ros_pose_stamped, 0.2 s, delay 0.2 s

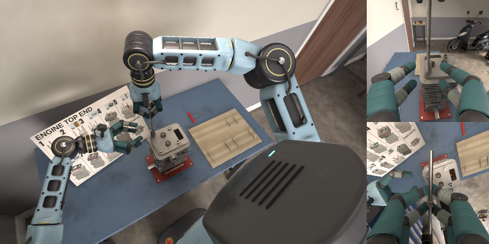R 471 1 421, 0 1 -100, -39 -92 -1, 0, tips 19 1 126, 19 6 131, -19 5 130, -19 -4 130. L 479 60 302, -14 -96 -26, -99 14 0, 40, tips 18 28 131, 19 -28 131, -19 -28 131, -19 28 131. Base. Camera 122 120 923, 43 -32 -84, -53 -85 6
right_pose: {position: {x: 0.4706, y: 0.0009, z: 0.4214}, orientation: {x: -0.980, y: 0.198, z: 0.001, w: 0.003}}
right_gripper: {position: 0.0000}
right_thumb: {thumb_x: 0.0186, thumb_y: 0.0008, thumb_z: 0.1260}
right_index: {index_x: 0.0186, index_y: 0.0064, index_z: 0.1315}
right_middle: {middle_x: -0.0186, middle_y: 0.0050, middle_z: 0.1302}
right_ring: {ring_x: -0.0186, ring_y: -0.0035, ring_z: 0.1305}
left_pose: {position: {x: 0.4793, y: 0.0603, z: 0.3023}, orientation: {x: 0.520, y: -0.598, z: 0.400, w: 0.461}}
left_gripper: {position: 0.0400}
left_thumb: {thumb_x: 0.0183, thumb_y: 0.0280, thumb_z: 0.1313}
left_index: {index_x: 0.0186, index_y: -0.0282, index_z: 0.1313}
left_middle: {middle_x: -0.0186, middle_y: -0.0282, middle_z: 0.1310}
left_ring: {ring_x: -0.0186, ring_y: 0.0279, ring_z: 0.1308}
base: {forward: 0.0000, left: 0.0000, turn_left: 0.000}

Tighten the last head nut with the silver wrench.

right_pose: {position: {x: 0.4693, y: 0.0008, z: 0.4595}, orientation: {x: -0.980, y: 0.199, z: -0.001, w: 0.003}}
right_gripper: {position: 0.0001}
right_thumb: {thumb_x: 0.0186, thumb_y: 0.0299, thumb_z: 0.1010}
right_index: {index_x: 0.0186, index_y: -0.0419, index_z: 0.0723}
right_middle: {middle_x: -0.0186, middle_y: -0.0414, middle_z: 0.0772}
right_ring: {ring_x: -0.0186, ring_y: 0.0431, ring_z: 0.0745}
left_pose: {position: {x: 0.4781, y: 0.0601, z: 0.3028}, orientation: {x: 0.520, y: -0.598, z: 0.400, w: 0.461}}
left_index: {index_x: 0.0186, index_y: -0.0283, index_z: 0.1313}
left_middle: {middle_x: -0.0186, middle_y: -0.0283, middle_z: 0.1310}
left_ring: {ring_x: -0.0186, ring_y: 0.0278, ring_z: 0.1308}
